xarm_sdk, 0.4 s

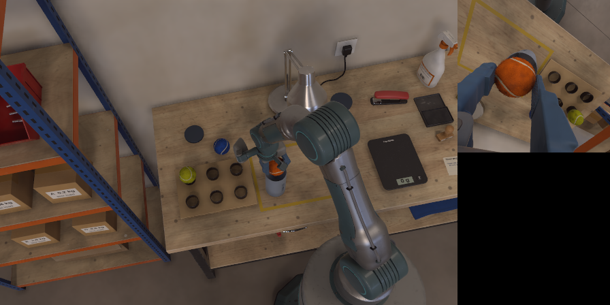R 458 182 200, 0 -1 -100, -26 97 -1, 64. Camera -148 304 1531, 46 0 -89, -17 -98 -9
arm.set_servo_cartesian([458.0, 181.6, 200.3, -179.6, 0.1, -164.8])
arm.set_gripper_position(605)

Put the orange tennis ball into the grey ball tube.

arm.set_servo_cartesian([449.6, 180.2, 187.0, -180.0, 0.2, -164.9])
arm.set_gripper_position(531)
